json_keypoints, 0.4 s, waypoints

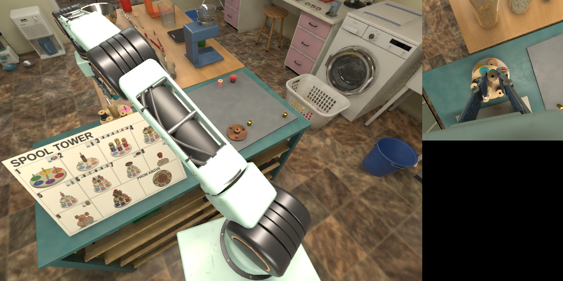R 682 301 183, 17 1 -99, 14 -99 1, 25. Base. Head -18 54. Camera -11 113 696, 56 -18 -81, -30 -95 0
{"arm": {"points": [661.4, 298.8, 301.7, 678.9, 322.8, 183.3, 685.2, 278.2, 183.7]}, "base": [0.0, 0.0, 0.000], "head": [-0.306, 0.949]}

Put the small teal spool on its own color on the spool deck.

{"arm": {"points": [661.7, 328.3, 283.6, 679.5, 349.6, 165.4, 685.6, 313.4, 165.5]}, "base": [-0.1, 0.1, 0.000]}
